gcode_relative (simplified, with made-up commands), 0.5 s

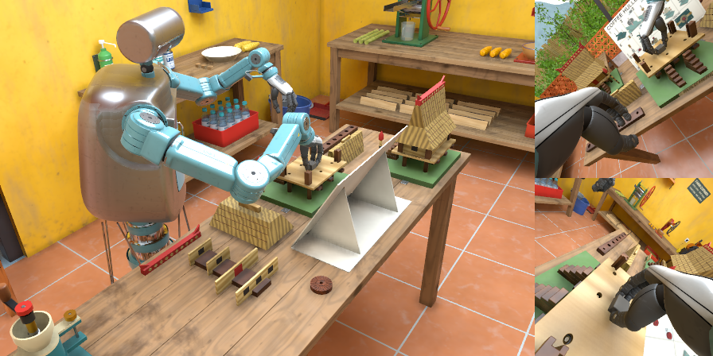R 584 -24 865, -1 3 -100, 73 68 1, 22, tips 16 28 124, 24 65 126, 7 66 125. L 548 294 936, 0 0 -100, -79 61 0, 27, tips 16 -26 124, 24 -68 126, 6 -68 125. Base. Camera 271 -1427 1641, 10 86 -50, 99 -14 -5

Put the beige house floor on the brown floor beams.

T1 G91 G1 X0.1 Y-0.2 Z-7.6 A0.0 B0.0 C0.0 S24.7
T1 M100 (thumb) -2.9 -24.5 7.4
T1 M100 (index) 2.2 15.0 4.0
T1 M100 (middle) 0.4 10.9 3.7
